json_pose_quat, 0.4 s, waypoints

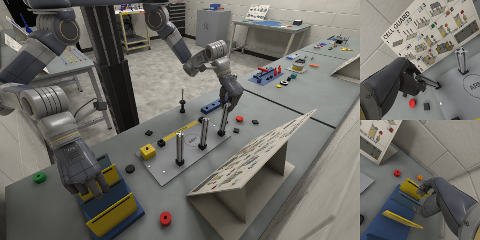R 553 -320 158, -1 0 -100, 100 0 -1, 34, tips 15 22 124, 23 71 126, 6 71 125, -10 40 66, -21 40 59. L 553 222 164, 1 -1 -100, -100 2 -1, 5, tips 17 -32 124, 16 -59 125, 7 -45 63, -10 -43 56, -22 -42 51. Base. Camera 875 -306 568, -60 50 -63, 64 77 0
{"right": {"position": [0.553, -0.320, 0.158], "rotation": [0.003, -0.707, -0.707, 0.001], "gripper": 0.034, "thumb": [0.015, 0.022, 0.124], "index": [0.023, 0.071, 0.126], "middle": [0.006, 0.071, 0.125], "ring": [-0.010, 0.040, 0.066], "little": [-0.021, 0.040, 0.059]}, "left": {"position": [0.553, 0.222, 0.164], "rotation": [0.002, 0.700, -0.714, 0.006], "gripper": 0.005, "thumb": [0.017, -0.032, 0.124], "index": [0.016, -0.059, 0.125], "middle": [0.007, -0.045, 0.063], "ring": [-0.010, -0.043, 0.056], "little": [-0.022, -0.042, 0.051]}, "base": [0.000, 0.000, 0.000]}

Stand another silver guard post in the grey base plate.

{"right": {"index": [0.023, 0.072, 0.126]}, "left": {"position": [0.553, 0.223, 0.154], "gripper": 0.000, "thumb": [0.021, -0.068, 0.106], "index": [0.023, -0.024, 0.105], "little": [-0.021, -0.041, 0.051]}}
